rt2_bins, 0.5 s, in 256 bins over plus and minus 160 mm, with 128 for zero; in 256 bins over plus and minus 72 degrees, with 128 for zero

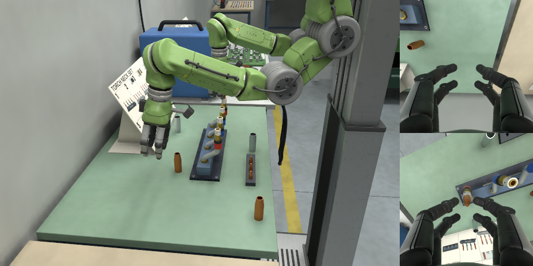R 333 -167 185, -1 0 -100, 31 95 -1, 25, tips 18 -21 147, 18 21 146, -18 21 146, -18 -20 147. L 470 305 199, 17 0 -99, 0 100 0, 34, tips 18 25 147, 18 -25 146, -18 -25 146, -18 25 146. Base. Camera 230 1089 652, 13 -88 -45, -99 -13 -3

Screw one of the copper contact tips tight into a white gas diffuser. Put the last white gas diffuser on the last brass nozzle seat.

0 129 137 129 128 127 193 203 128 128 128 128 128 128 128 128 128 128 128 128 128 128 128 128 128 128 186 128 128 128 128 128 128 128 128 128 128 128 128 128 128 128
